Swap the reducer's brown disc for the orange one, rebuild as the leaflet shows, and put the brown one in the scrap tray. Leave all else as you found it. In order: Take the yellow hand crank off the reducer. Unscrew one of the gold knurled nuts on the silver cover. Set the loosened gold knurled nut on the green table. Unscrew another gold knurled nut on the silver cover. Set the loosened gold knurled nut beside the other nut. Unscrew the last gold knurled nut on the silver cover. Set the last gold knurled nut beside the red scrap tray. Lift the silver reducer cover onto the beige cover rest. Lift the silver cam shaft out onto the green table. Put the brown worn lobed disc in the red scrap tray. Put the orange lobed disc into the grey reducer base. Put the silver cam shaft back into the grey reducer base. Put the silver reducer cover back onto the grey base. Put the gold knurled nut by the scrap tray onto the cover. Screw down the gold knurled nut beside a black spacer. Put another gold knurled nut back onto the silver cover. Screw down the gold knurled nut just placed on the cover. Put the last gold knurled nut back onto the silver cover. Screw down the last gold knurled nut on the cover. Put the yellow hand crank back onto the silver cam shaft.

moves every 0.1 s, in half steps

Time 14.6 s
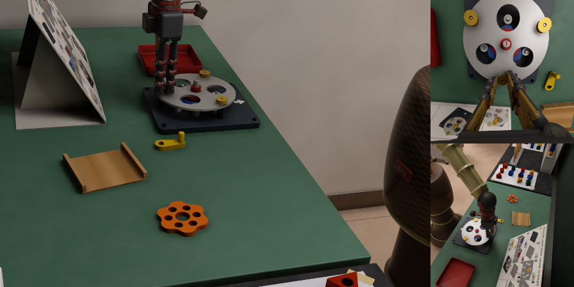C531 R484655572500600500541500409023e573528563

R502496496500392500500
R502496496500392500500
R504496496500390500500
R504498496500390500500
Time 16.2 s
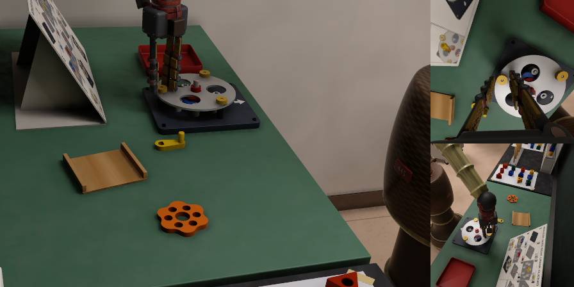C531 R484655572500600499577500564034e573528564

R502496498500614500500
R502496498500614500500
R502496498502614500500
R502494498502614500500
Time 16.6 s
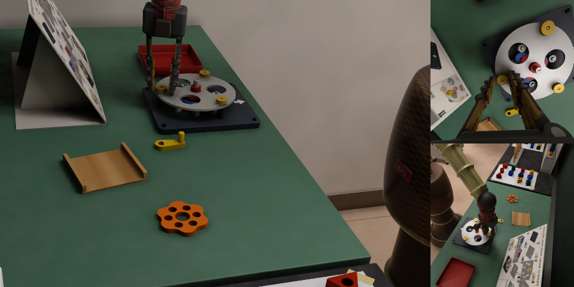C531 R484655572500600500599500486034e573528563

R502496498500614500500
R504496500500614500500
R504496500500614500500
R502496498500614502500
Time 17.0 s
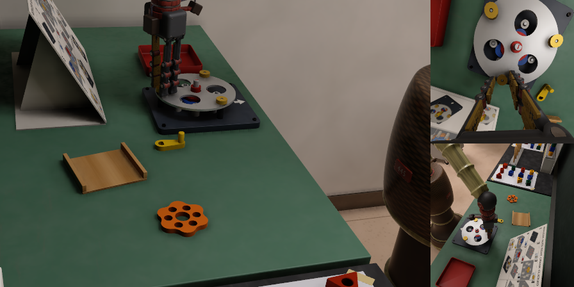C531 R484655572500600500557500418034e573528563

R502496498500614502500
R504496498500614500500
R504496500500614500500
R502496500500614500500
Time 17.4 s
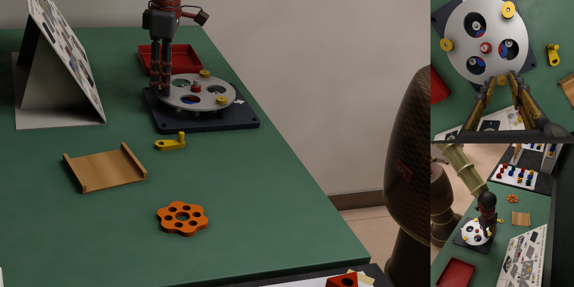C531 R484655572500600500479500402034e573528563

R502496498500614500500
R502496498500614500500
R504496498500614500500
R504496498500614502500
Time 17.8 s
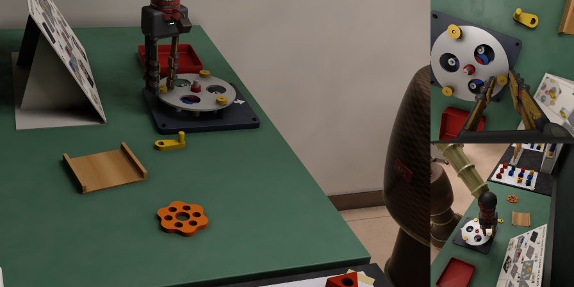C531 R484655572501600500414501449034e572529563

R502496498500614502500
R502496498500612500500
R502496500500612500500
R502496500500614500500
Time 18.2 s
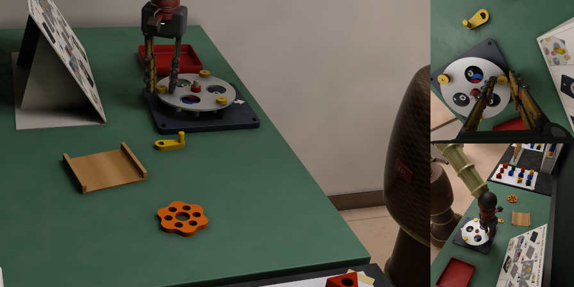C531 R484655572501600500402501518034e572529563

R504496498500614500500
R504496498500614500481
R504496498500614502500
R502496498500606502500
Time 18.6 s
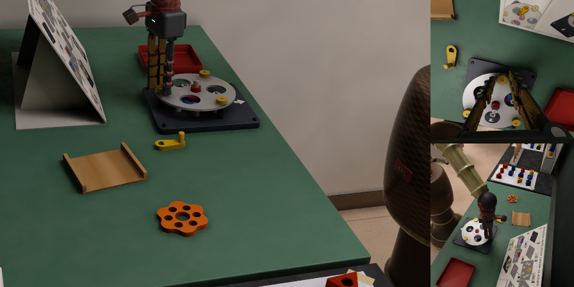C531 R484655572500600500455501589034e573528564

R502496498500568500500
R502496500500528500500
hold
hold
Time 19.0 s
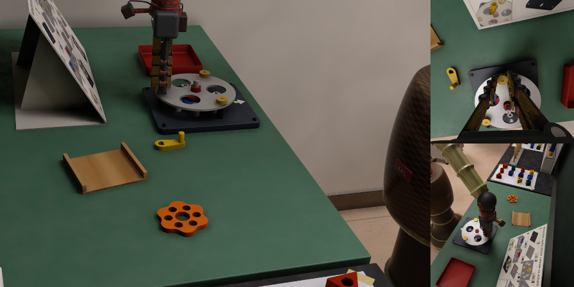C531 R484654572500600499485501599024e573528564

hold
hold
R502496500502454500490
R502496500502408500500
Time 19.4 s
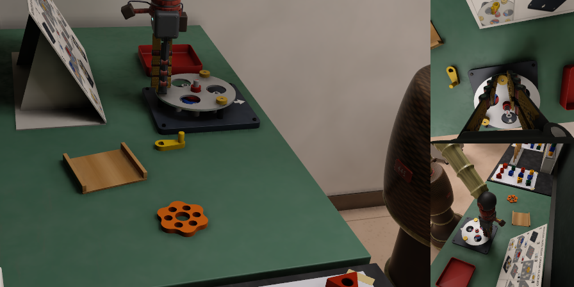C531 R484654572500600499474501596023e573529564

R502496500502386500500
R502496500500384500500
R502496498500384500500
R502496498500386500500
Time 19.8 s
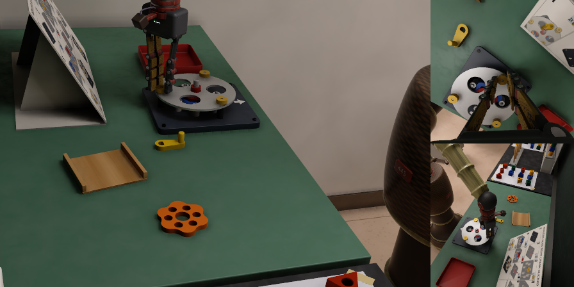C531 R484654572501600500412501547023e572529563

R502496498500386500500
R502496498500386500500
R502496498500386500500
R502496498500386500500
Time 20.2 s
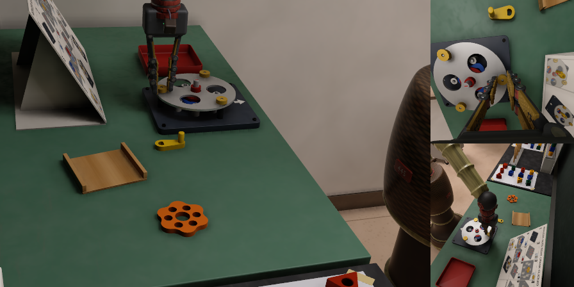C531 R484654572500600500406500467023e573528563

R502496498500386500500
R502496498500386500500
R502496498500386500500
R502496498500384500500
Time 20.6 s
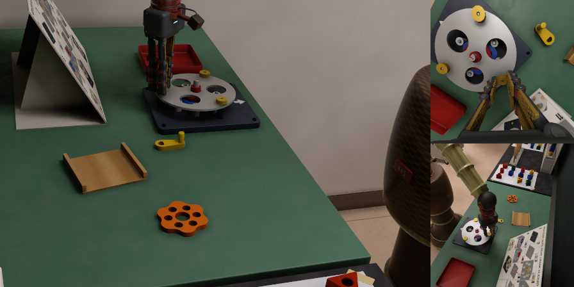C531 R484654572500600500460500408023e573528563

R502498498500384500500
R502498496500386500500
R504498496500386500500
R504498496500386500500
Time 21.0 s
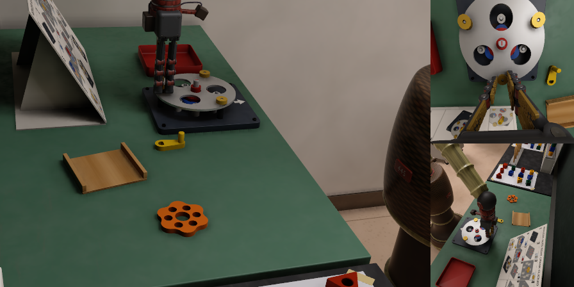C531 R483654572500600500540500409023e573528563

R504498498500386500500
R504498498500386500500
R504498498500386500500
R504498498502386500500
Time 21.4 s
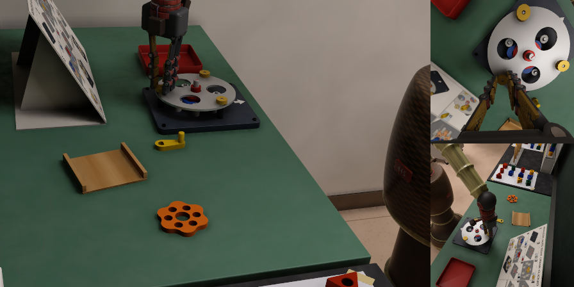C531 R483654572500600500591500458023e573528564

R504498498502386500500
R504498498500386500500
R504498498500386500500
R504498498500386500515
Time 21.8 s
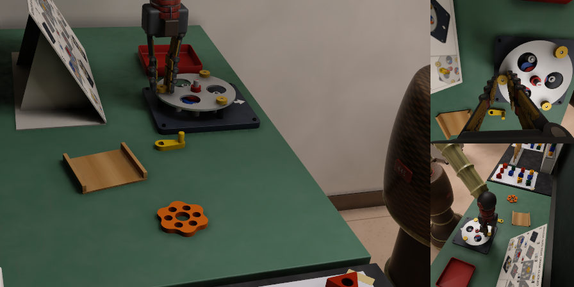C531 R483654572500600500588500547023e573528563

R504498498500386500511
R504498498500394500500
R504498500500432500500
R502494500500480500500
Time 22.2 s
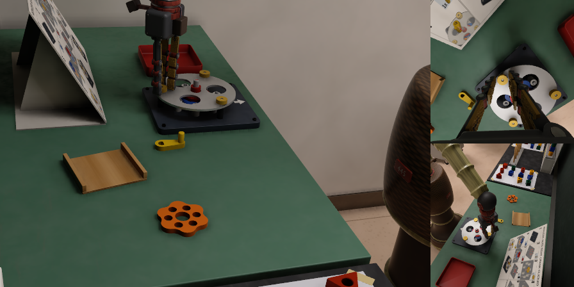C531 R484655572500600499538501593034e573529564

R502492500500540500500
R502494498502588500500
R502496498502610500500
R502496498500614500500
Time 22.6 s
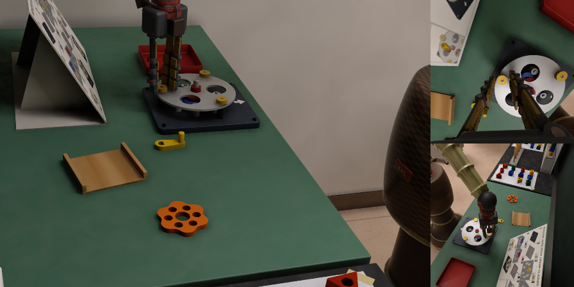C531 R484654572500600500577500564034e573529563

R502496500500614502500
R504496500500614502500
R504496498500614500500
R502494498500614500500
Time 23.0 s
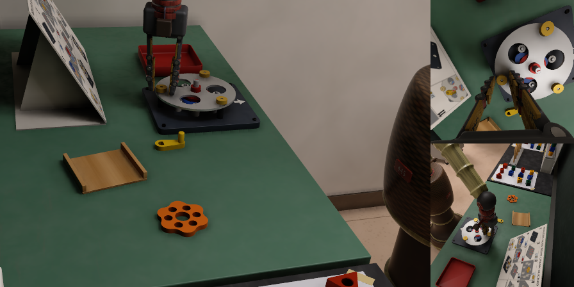C531 R484654572500600500599500487034e573528563

R500496498500614500500
R502496498500614500500
R504496498500614500500
R504496500500614500500
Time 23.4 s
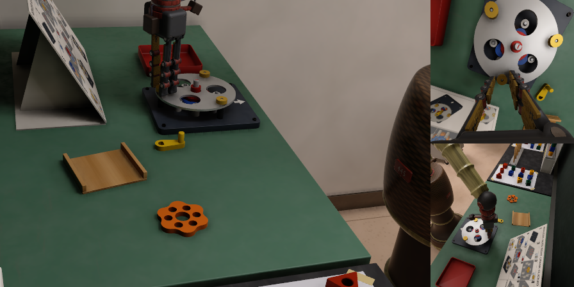C531 R484654572500600500558500418034e573528563

R502496500500614500500
R502496500500614500500
R502496498500614500500
R504496498500614500500
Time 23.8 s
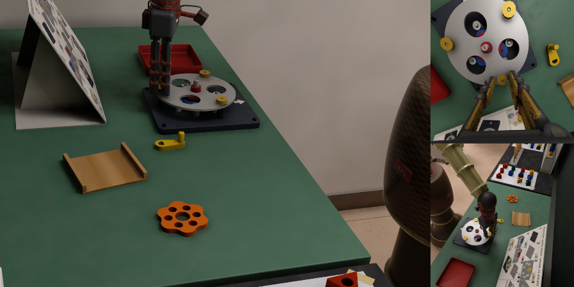C531 R483654572500600500479500402034e573529563

R504496498500614500500
R504496498500614500500
R502496498500614500500
R502496498500614500500
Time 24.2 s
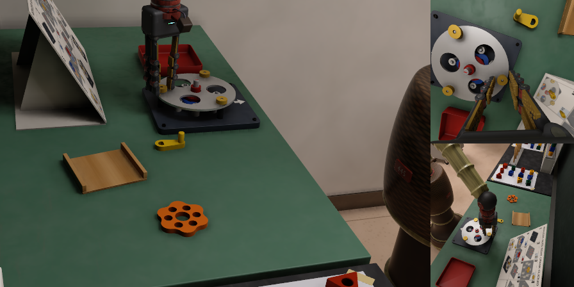C531 R484654572501600500414500449034e573529563

R502496498500614500500
R504496500502614500500
R504496500502614500500
R504496498500614502500
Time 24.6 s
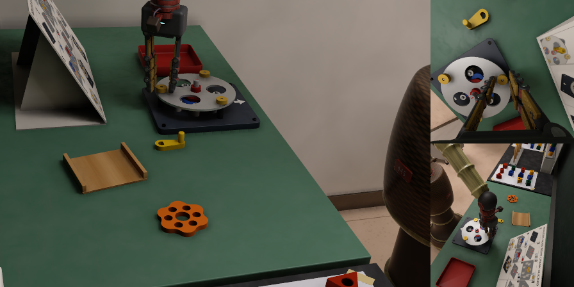C531 R484654572501600500404501528034e573529563

R502496498500614502500
R502496498500614500481
R502496498500614500500
R502496498500606500500
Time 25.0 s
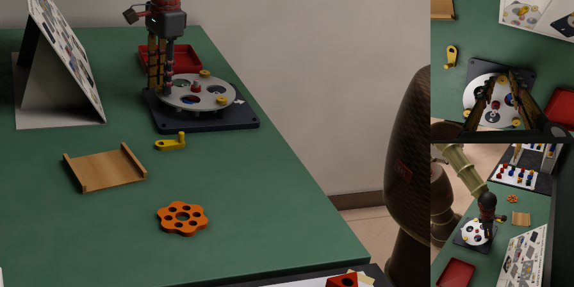C531 R484654572501600500446501584034e573529563

R502496498500568500500
Re488500499
R504496500502504502500
hold
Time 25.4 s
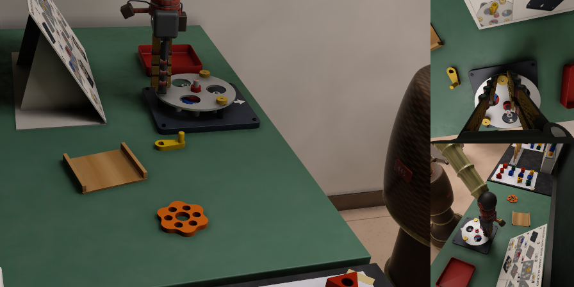C531 R483654572500600500484500599024e572528563

R504496500500500500500
hold
hold
R504496500500454500500
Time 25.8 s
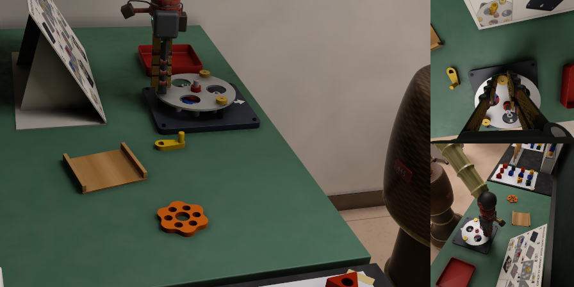C531 R483654572500600500484501599023e573528564

R504496500500408500500
R504496500500386500500
R502496500500386500500
R502496500500384500500
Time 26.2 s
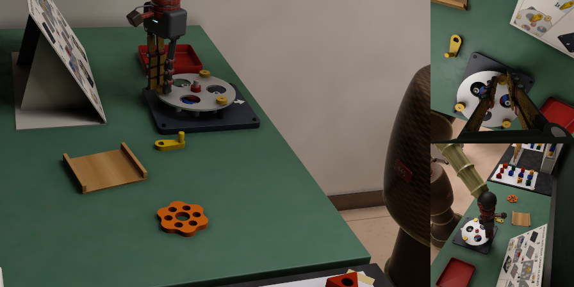C531 R484654572500600500430501572023e573528563

R502496500500384500500
R502496500500384500500
R502496500500384500500
R502496498500384500500
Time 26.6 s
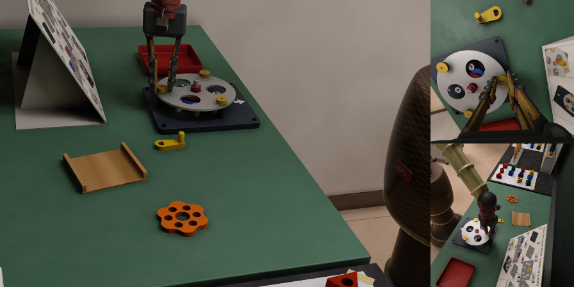C531 R484654572500600500401500487023e573528563

R502496498500384500500
R502496498500386500500
R502496498500386500500
R502496498500386500500
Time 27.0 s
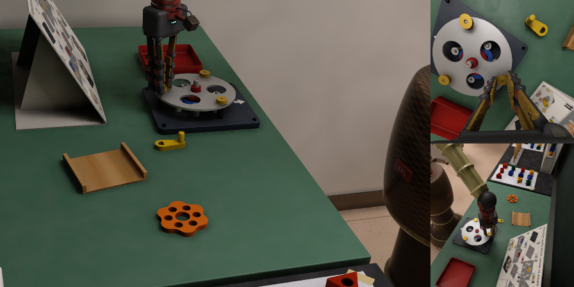C531 R484654572500600500442500418023e573528563

R502496498500386500500
R502496498500386500500
R502496498500386500500
R502498498500386500500
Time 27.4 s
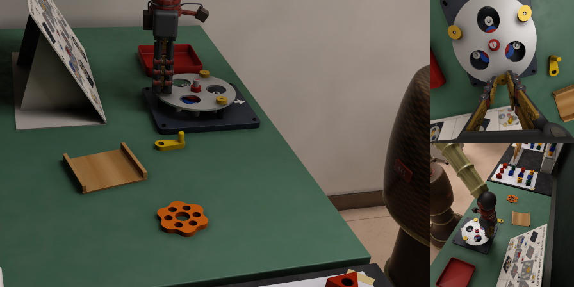C531 R484654572500600500521500402023e573528563

R502498496500386500500
R504498496500386500500
R504498496500386500500
R504498496500386500500
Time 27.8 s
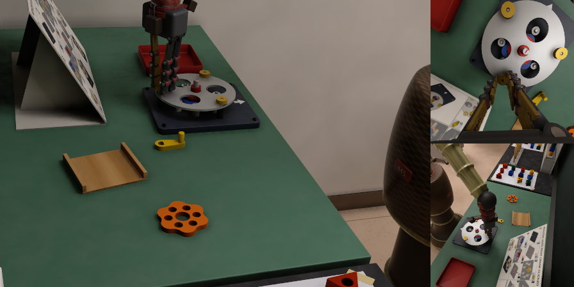C531 R483654572500600500586500449023e573528563

R504498498500386500500
R504498498500386500500
R504498498500386500500
R504498498500386500500
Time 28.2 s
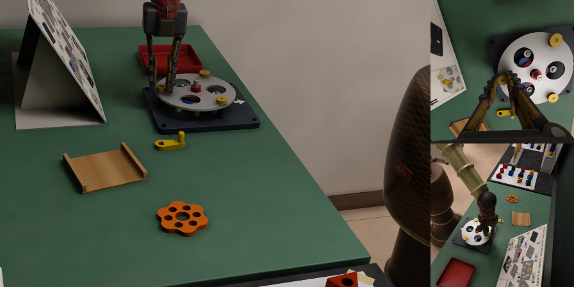C531 R483654572500600500596500528023e573528563

R504498498500386500514
R504498498500386500511
R504498498500394500500
R504498498500432500500
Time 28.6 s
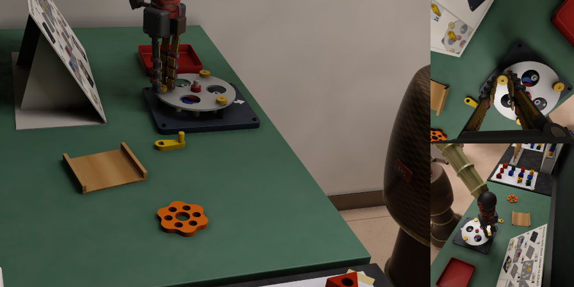C531 R483654572500600500547500588024e573528563

R504496500500480500500
R502492500500540500500
R502494500500588500500
R502496498500610500500
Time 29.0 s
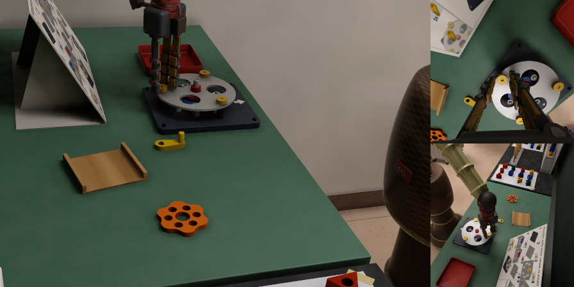C531 R484654572500600499563500578034e573528564

R502496498500614500500
R502494498502614500500
R502496500502614500500
R504496498500614502500
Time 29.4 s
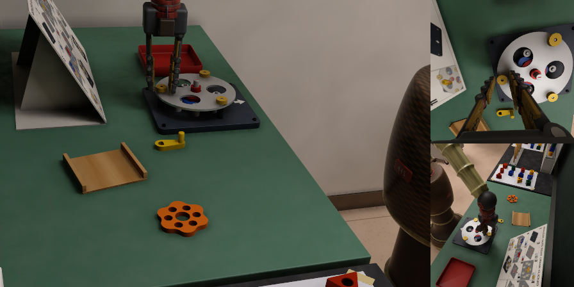C531 R483654572500600500600500507034e573528563

R504496498500614502500
R502496498500614500500
R502496498500614500500
R502496500500614500500
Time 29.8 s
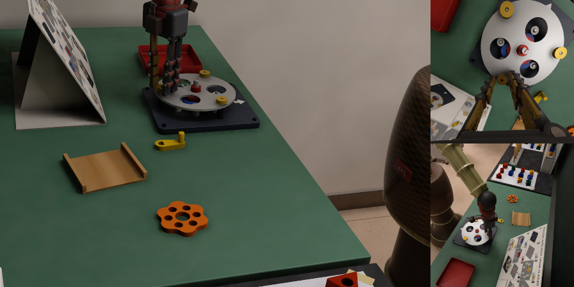C531 R484654572500600500573500432034e573528563

R502496500500614500500
R502496500500614500500
R504496498500614500500
R504496498500614500500
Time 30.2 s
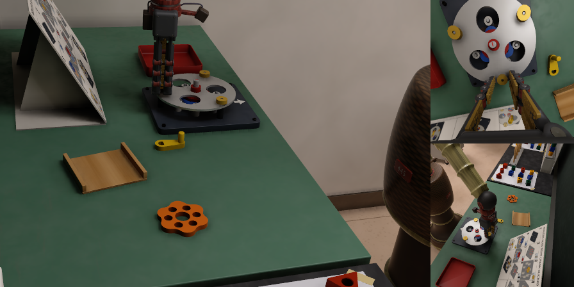C531 R483654572500600500500500400034e573528563

R504496498500614500500
R502496498500614500500
R502496498500614500500
R502496498500614502500
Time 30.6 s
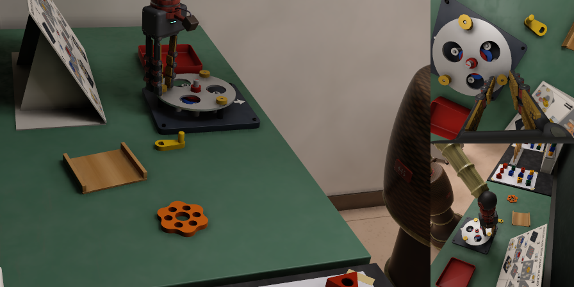C531 R483654572500600500434500425034e573528563

R504496498500614502500
R504496500500614500500
R502496500500614500500
R502496498500614500500
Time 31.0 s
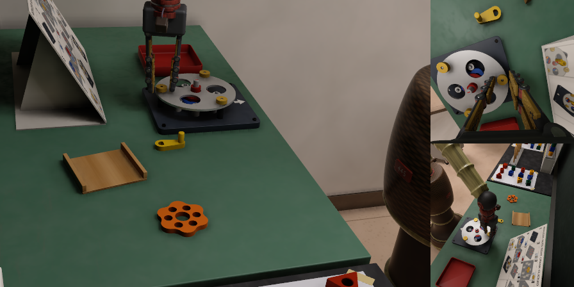C531 R484654572500600500400500498034e573528563

R504496498500614500500
R504496498500614500500
R502496498500614500481
R502496498500614500500
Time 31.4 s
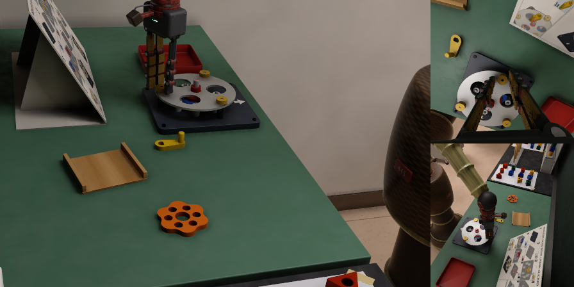C531 R484654572501600500438501579034e573528563

R502496498500606500500
R504498500502568502500
hold
R504496498500504500500
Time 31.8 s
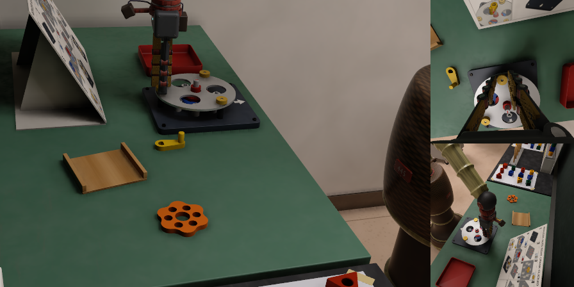C531 R484654572500600500484500599025e573528563

hold
hold
hold
R502494498500454500500
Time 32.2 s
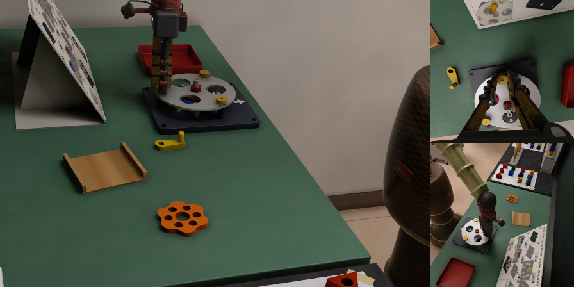C531 R484654572501600500484501599024e573528563

R502494498500408500500
R502494498500386500500
R502494498500386502500
R502494498500386500500
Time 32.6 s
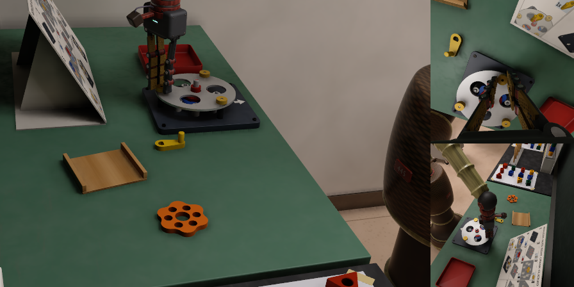C531 R484654572501600500429500571023e573528563

R502494498500386500500
R502494498500386500500
R502494498500386500500
R502494498500386500500
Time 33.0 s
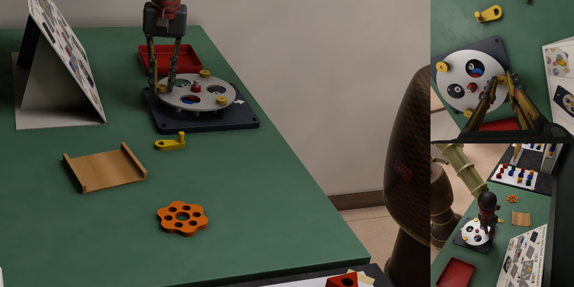C531 R484654572500600501401500487023e573528563

R502494498500386500500
R502494498500386500500
R502494498500386500500
R502494496500386498500
